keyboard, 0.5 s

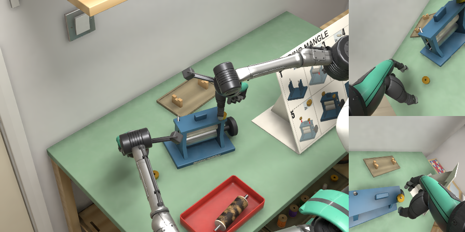R 145 988 1040, -1 100 0, 29 1 96, 56, tips 15 11 124, 24 82 126, 6 82 125, -10 40 66, -21 39 60. L -89 1071 913, 0 100 0, 18 0 -98, 83, tips 15 2 125, 24 -95 127, 6 -96 125, -10 -40 66, -21 -39 60. Base. Camera 1967, 0 70 71, 100 -1 0

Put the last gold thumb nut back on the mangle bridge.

R> d8 r9 s9 q16 z3 L> d10 f6 w2 q2 x16 thumb 0 -8 0 index 0 10 0 middle 0 6 0
